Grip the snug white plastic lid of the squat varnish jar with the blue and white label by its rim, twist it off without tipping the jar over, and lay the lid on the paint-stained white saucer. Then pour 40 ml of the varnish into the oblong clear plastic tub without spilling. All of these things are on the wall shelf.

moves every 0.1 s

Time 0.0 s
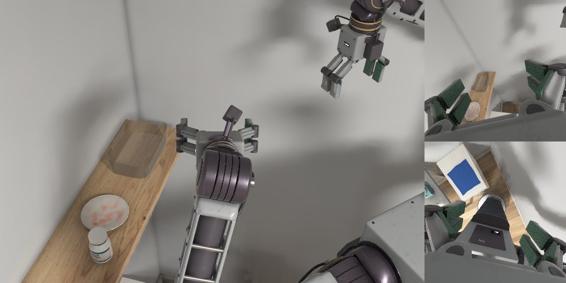C542 R576664487500600500587500549112e663654507 L499657439496539592600504503112e486727353

R502499499 L502498499
R500500499500502500500 L498504498500499500500
R496502499500506501497e497496494 L491513497500498500495
R490504498500511501500e495494491 L482525495501496500500
R485505497500515501500e490495491 L475535493501494500493
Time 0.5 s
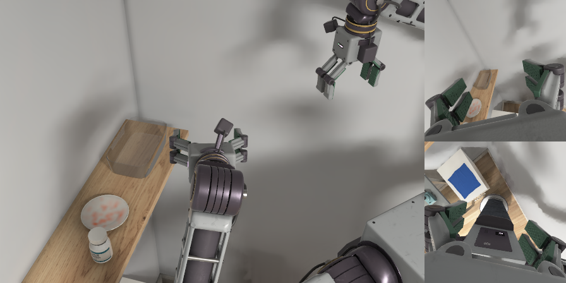C542 R572666486500600500592500538109e662652505 L493665438492538592600504507105e486735355

R482507496500517501500e487497491 L470541492500493499500
R481508497500518501496e487498491 L468543492500493499497
R483507497500519502500 L469543491500493500500
R484507497500519502500 L470542491500493500497
R485507497500518502500 L470542492500492500500
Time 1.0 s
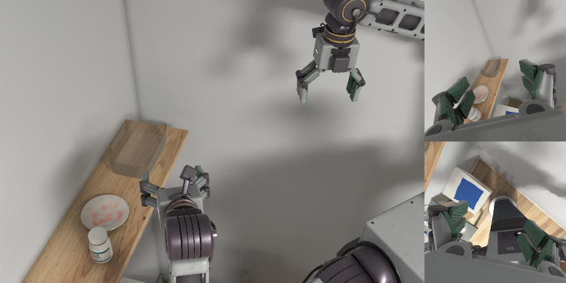C542 R561671485498600500600502504105e656651501 L475689434481536591598503520098e493763362

R484507497500518502496 L469543492499492500497
R484507497500519502500 L468544491499492499500
R483507497499519502500 L468544491500493499497
R484506497499518502500e487498489 L469543491500493500500
R485506498500518502496 L469542491500492500497
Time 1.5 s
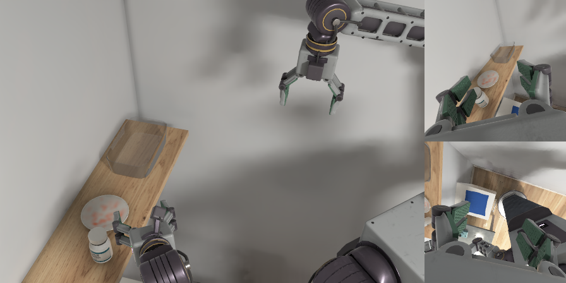C542 R551675484496600500595504469099e650650496 L457713430469536588594502533090e508784365

R485506497500518502500 L469543491500492500500
R485506497499518502500 L469543491500492499497
R486506498499518502500 L469542492500493499500
R486506498499519502496 L470540492500493500500
R486506497499519502500 L476533493500494500500
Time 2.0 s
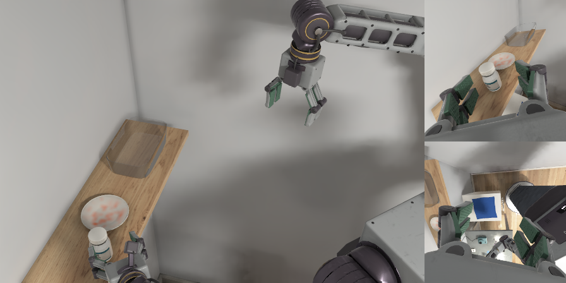C542 R542679483493600501578506438093e644650492 L439737426458536583589500545085e522795365

R486505497499518503500 L483523495501495500500
R487505497499518503500e488500489 L491512497
R488505498499518502496
R488505497498518502500
R487505497498518503500
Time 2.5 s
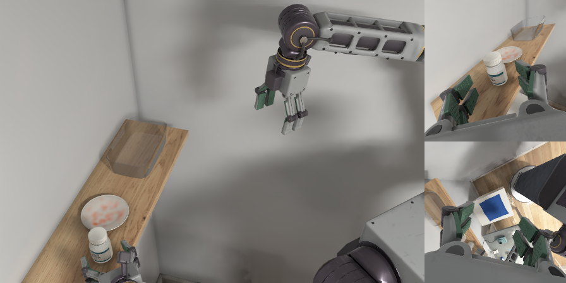C542 R534683481490599501553506415089e638650487 L435742425456535582588500548085e526798366

R487505498499519503500
R488505498498518502495
R489504498498518503500
R489505498498518503500
R490504498498518503500
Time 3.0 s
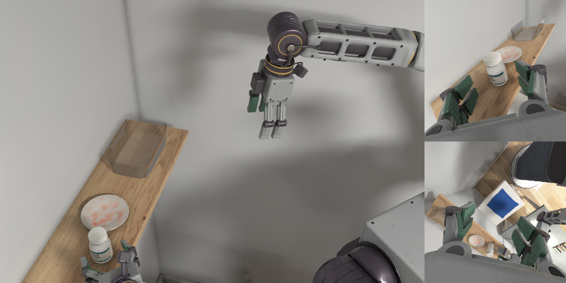C542 R526686481486599502520504402084e634652484 L435742425456536582588500548085e526797366

R489504498498518503496e488503489
R490504498498518502500
R490504497497518503500
R493502498498513502500e491507503
R499500500499506501500e492509510
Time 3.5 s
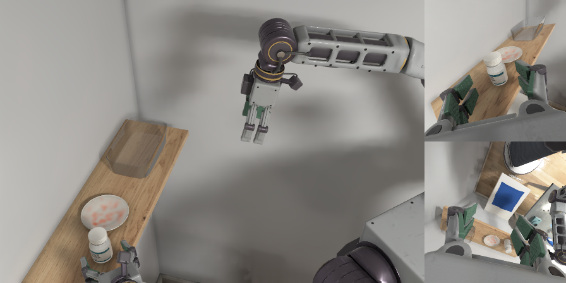C542 R520688480484599502491501400080e630653481 L435742425456535582588500548085e526797366

R502499500e494510513
Re494511513
Re493510511
Re492511510
R498501499499505501500e490512508
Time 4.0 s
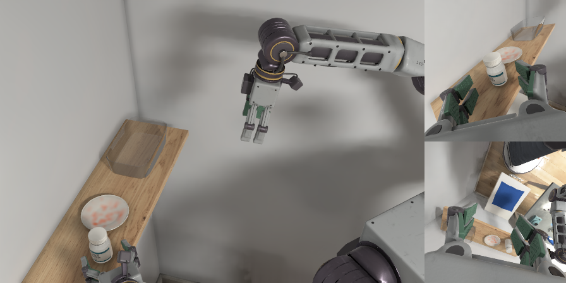C542 R520688480483599502490500401080e628657488 L435742425456536582588500548085e526797366

R493503499498513502496
R491503498497518502500
R492503497497518503500
R495502498498513502500e493506499
Re493509505
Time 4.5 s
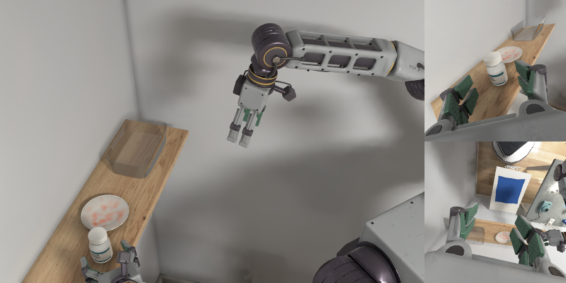C542 R515690479480598503464495407076e625660487 L435742425456535582588500548085e526797366

hold
R502499501500500501500e494509506
R499500499499505501500e493509503
R496502498498512502497
R495501498498513502500
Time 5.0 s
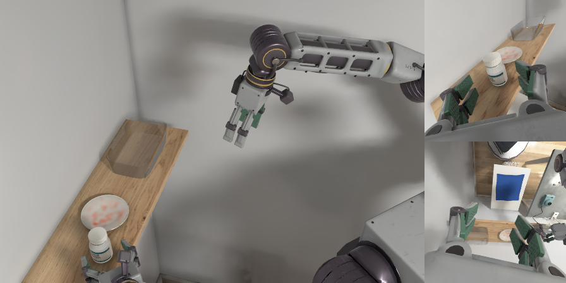C542 R514691479479598503453492412074e623662490 L435742425456536582588500548085e526797366

R497501498498509502500
R499500499499505501500
hold
hold
hold
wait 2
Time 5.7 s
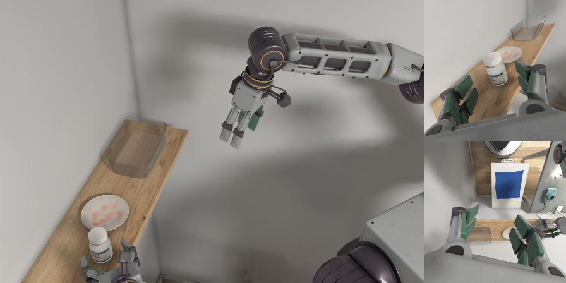C542 R512692479478597503448491415073e623662489 L435742425456536582588500548085e526797366

hold
hold
R504498499 L503497499
R505497499 L503496499
hold
hold
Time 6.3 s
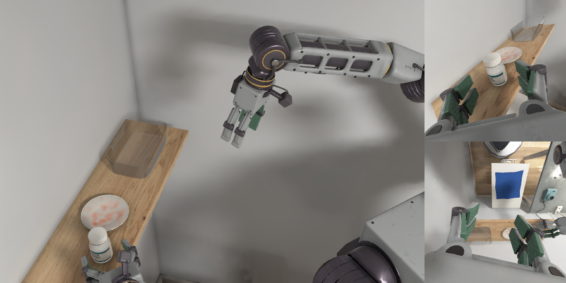C542 R513691479478597503448491415073e623662489 L436741425456536582588500548085e526797366

hold
L499502506500500500496
L497506512500500500491
L494510518
L493512522500500500496
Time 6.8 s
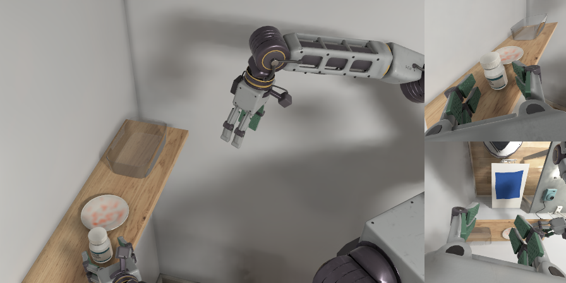C542 R513691479478597503448491415073e623662489 L433745431456536582588500548074e526798367

L492511523
L492510520e496501509
L493507515e496501509
L495505511
L499501505
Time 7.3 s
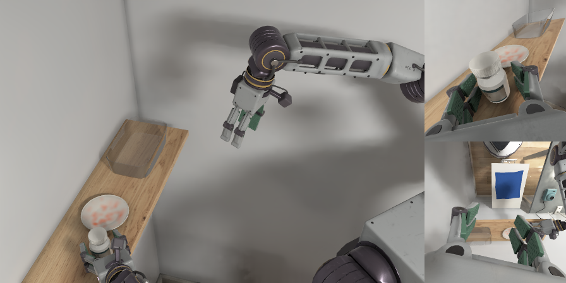C542 R513691479478597503448491415073e623662489 L428750440456536582588499547072e525798370

L501498501500500501497
L502497499500500501497
L502498499500500500495
L501499500
hold
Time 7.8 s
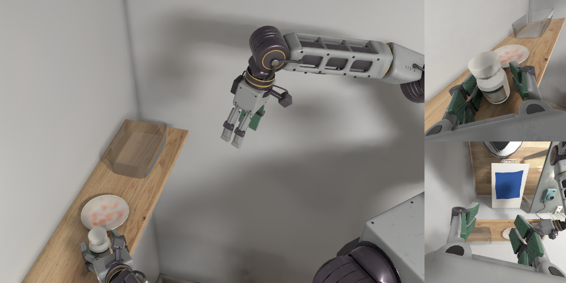C542 R513691479478597503448491415073e623662489 L428750440456536582588500547066e525798370

hold
L502498500500500500460
L502497500500500500460
L502497500500500500460
L502498499500500501490
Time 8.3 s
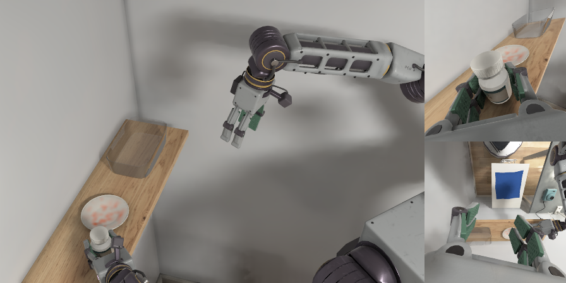C542 R513691479478597503448491415073e623662489 L428750440456536582588500547050e525798370

L502496499500500501490
L506487498500500500490
L509477497
L510474497
L509477498
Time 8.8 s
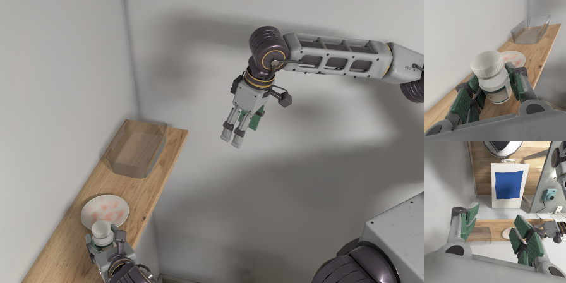C542 R513691479478597503448491415073e623662489 L431742439456536582588500548050e522796369

L506485499
hold
hold
hold
R501499499499503501500 L510495504500503501500
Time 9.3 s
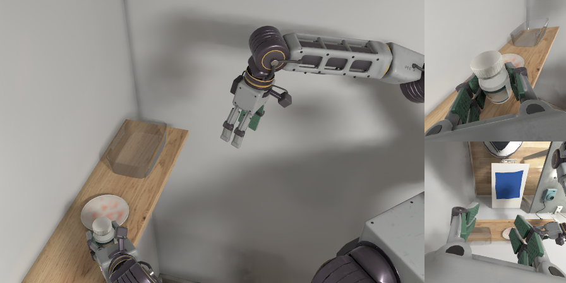C542 R513691479478597503448491415073e623662489 L432740439456536582588500547050e520795369

R499500499499506501500 L519492510499507503500
R497501499498510502500e492507499 L528489516499512504500e496499503
R496502498497513502497e491510502 L535486521499516504500e493497505
R495502499497514503500e490511503 L538485523498517505500e491495503
R495502499497515503495e491510502 L539485524498518505500e489493502
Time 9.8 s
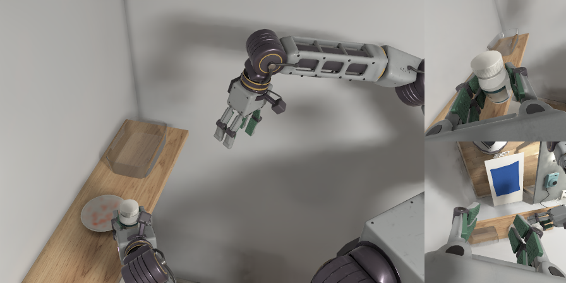C542 R510693479475597504431485429068e621665490 L449735450475536590597509523050e518794370

R495502499496515503500e492508500 L541484524498518505500e488493503
R495501498496515503500e492507499 L540484523498518505500e486491505
R496501498496515503500e493506499 L540484523498518505500
R496502498496515503497e493507499 L541484523498519505500
R496501499496514503500e494506498 L541485523498519505500
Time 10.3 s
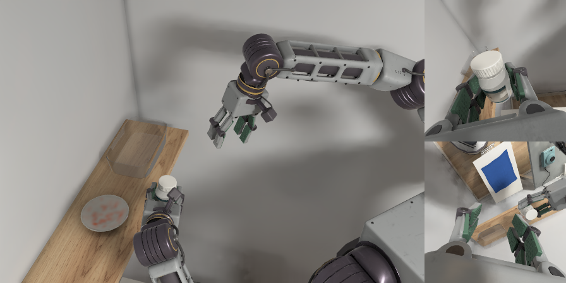C542 R506694478471596504415476453065e619667491 L470727462503539592598518489050e511790372

R497501499497512503500e495504498 L540485523499518505500
R498500499498509502500 L539484523499518505500
R500500499497508501500 L539484523498518505500
R501499499494518502500e496504499 L536486521498516505500
R502499500491529502500e496505501 L533488518499514504500
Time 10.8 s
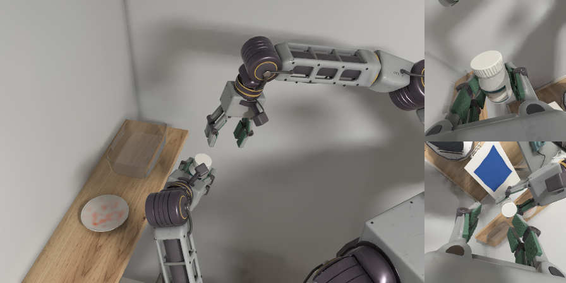C542 R504695478469595504406471480065e619668491 L489721474527544586588526459050e500781376

R503498499489534502500 L527489514500511503500
R503498499488535502500 L519491510500508503500
R502498499489536502500e496503497 L513493506500506502500
R502499499489535501500 L507496503
R502499499489534501500e495505498
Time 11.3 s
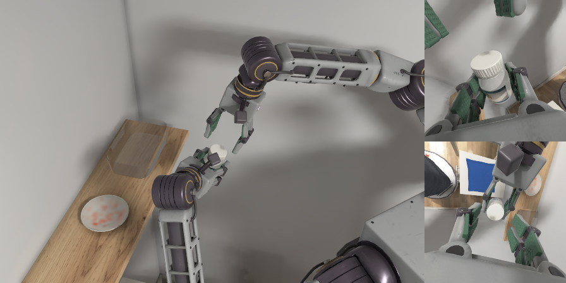C542 R504695478470595504417471547065e618668491 L497718479535546582581529449050e496776380

R502498499492524501500
hold
R503499500 L502498499
hold
R503499500500500501495
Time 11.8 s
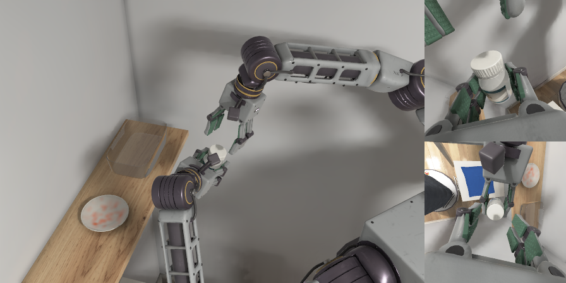C542 R504695478469595504425473560064e618668492 L497718478535545582581529450050e496776380

R500505499
R497512499
R495516499
R494517500
R496515500
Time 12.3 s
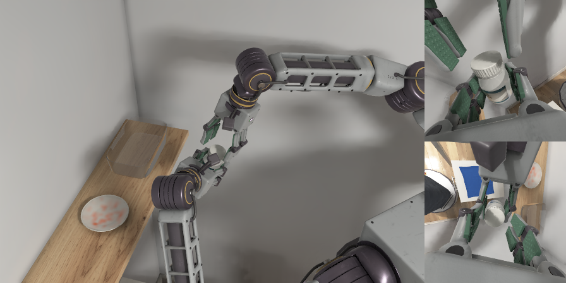C542 R501703478469595504425473560060e617671493 L496718478535545582581529450050e496776380

R498512500
R501506500
R502502499
hold
R502499499
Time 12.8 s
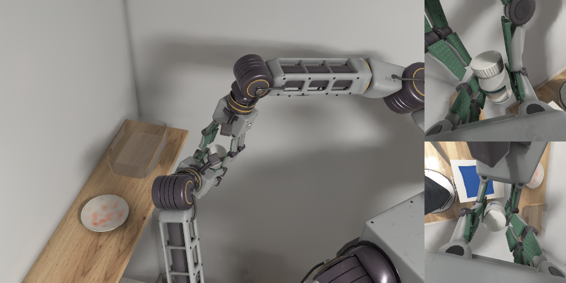C542 R500706478469595504425473560060e616672494 L497718478535545582581529450050e496776380

R502499499500500500460
R502499500500500500460
R502498500500500500460
R502498500500500500460
R502498500500500500490
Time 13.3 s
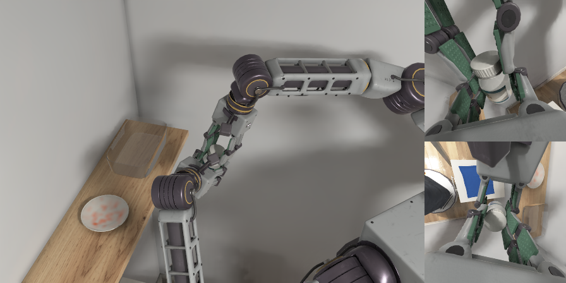C542 R500706478469595504425473560041e616672493 L496718479535545582582528450050e496776380

R502498499500500501490
R502498499503494500490
R502498500508479499500e494509501
R502499500512465499500
R502499500513460499500
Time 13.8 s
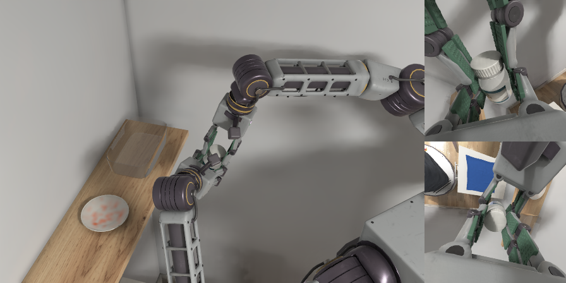C542 R500706478469595504409469528041e615674495 L496718478534545583582529451050e497777379

R502498500513459499500
R502498500513460499500
R502498500513461499500
R502498499513461499500
R502498500513461499500
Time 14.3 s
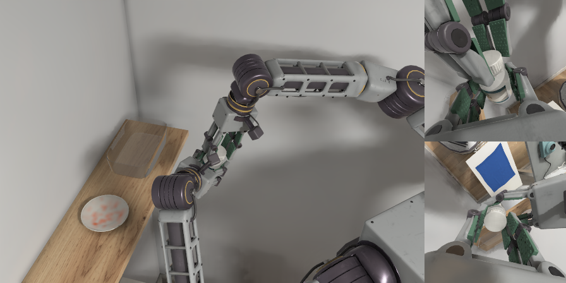C542 R500706478470595504416475453041e614677496 L496718478535545582581529450050e496776380

R502498500513461499500
R502498500513461499500
R502498500513461499500
R502498500513461499500
R502498500513461499500
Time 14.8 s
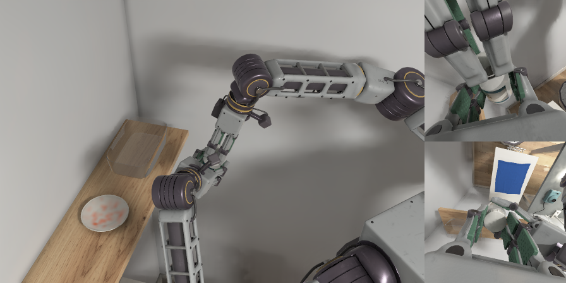C542 R500706478470595504470495405041e613679497 L496718479535546582582529450050e496776380

R502497500513461499500
R502497500513461499500
R502498500513461499500
R502498500513461499500
R502498500512461499500
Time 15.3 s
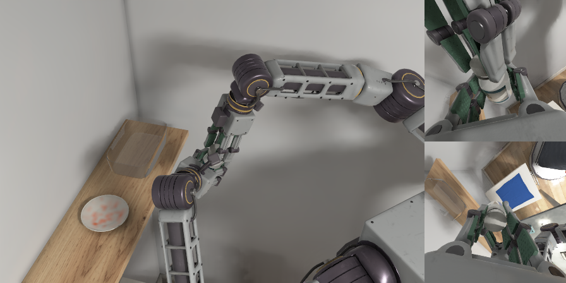C542 R500706478470595505542518411041e613680497 L496718479534546582582529450050e496776380

R502498500512461499500
R502497500513461499500
R502497499513461499500
R502497499512461499500
R502498500512461499500
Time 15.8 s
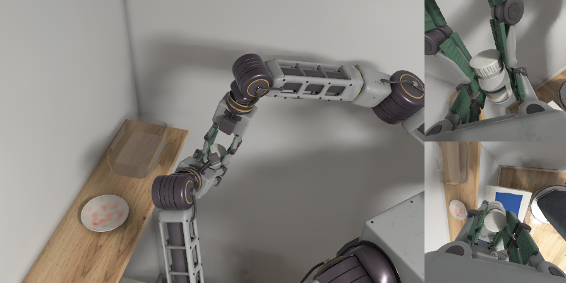C542 R500705478470595505590530467041e612682498 L496718478534546582582528450050e496776380

R503498500512461499500
R503498500513460499500
R502497500513460499500
R502497500512461499500
R502497499512461499500
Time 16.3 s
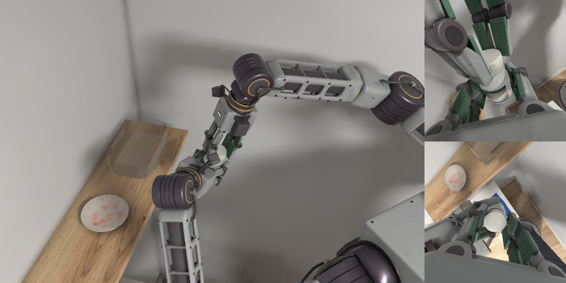C542 R501705478469595504586526543041e612683498 L496718478534546582582528450050e496776379

R502497499513461499500
R503497500513461498500
R503497500513461498500
R503496500512463499500
R503497500508475499500
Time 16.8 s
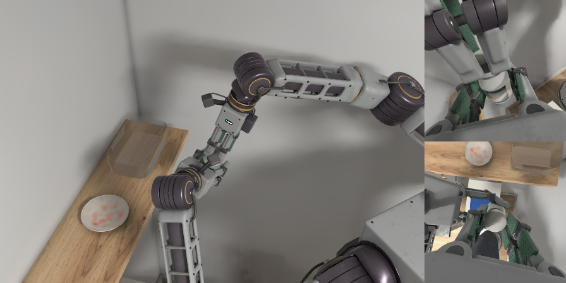C542 R501704478469595504537508592041e611684499 L496718478535545582581528450050e496776380

hold
R502499499
hold
hold
R502499499
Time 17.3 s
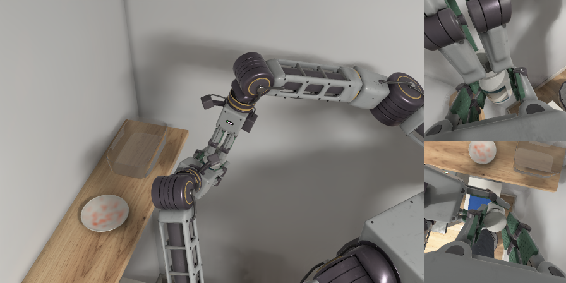C542 R501705478469595505535507594041e611684499 L496718478535545582581529450050e496776380

R502500499500500500519
hold
hold
hold
hold
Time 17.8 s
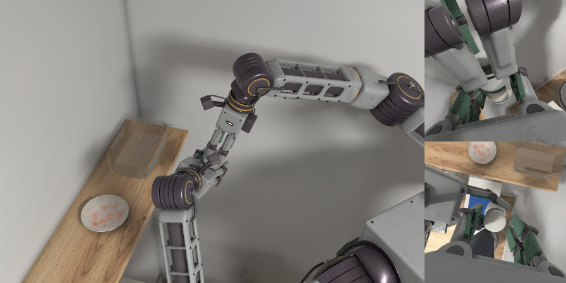C542 R501705478469595505535507594060e611684498 L496718478535545582581529450050e496776380

R505489499
R509478498500500501500 L501498499
R512470498500500504500 L494500494500497499500
R512469498501500508500 L484504488501493497500
R509474499502500512500 L472508481502488496500
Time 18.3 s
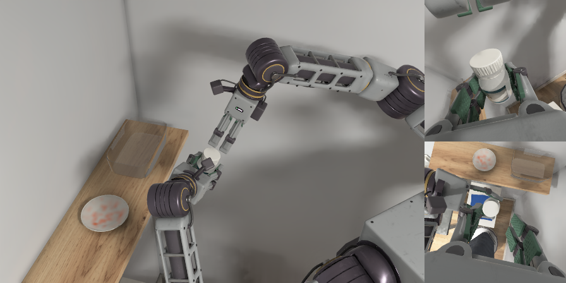C542 R504693477462592506534508594060e615679500 L491720475530543585586527456050e498778378

R506481499502500515500 L462512476502484495500e519519490
R505487499501500514500 L457514472501483494500e520519491
R504491499501500510500 L456514472501482494500e519516491
L455514471501481494500e517513491
R502498499 L455514471501481494500
